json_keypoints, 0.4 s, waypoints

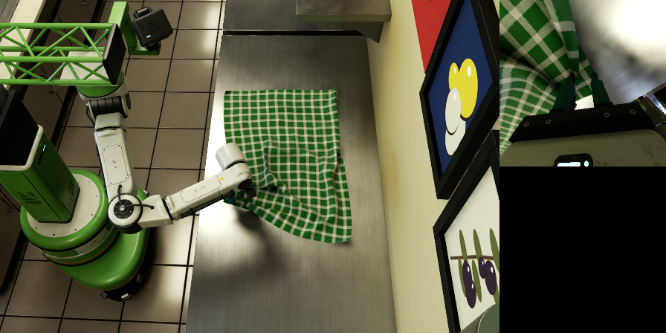R 715 -171 915, 0 0 -100, -58 -81 0, 32. Camera 871 -966 2339, -7 54 -84, 100 6 -5
{"arm": {"points": [715.3, -170.7, 1035.3, 730.0, -150.2, 915.2, 699.9, -192.1, 915.4]}}

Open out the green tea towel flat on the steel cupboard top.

{"arm": {"points": [715.1, -170.4, 1034.9, 726.3, -154.6, 914.8, 703.1, -187.1, 915.0]}}
